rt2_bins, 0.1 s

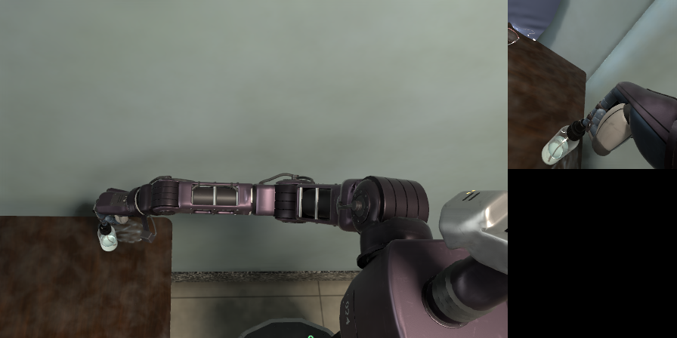R 541 -328 132, 25 3 -97, 94 -26 23, 0, tips 18 37 67, 15 39 104, 5 37 63, -8 34 55, -19 32 51. Camera 396 165 1259, -15 -49 -86, -99 6 15

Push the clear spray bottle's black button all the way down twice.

0 128 128 128 128 128 128 255 128 128 128 128 129 128 128 128 128 128 128 128 128 128 128
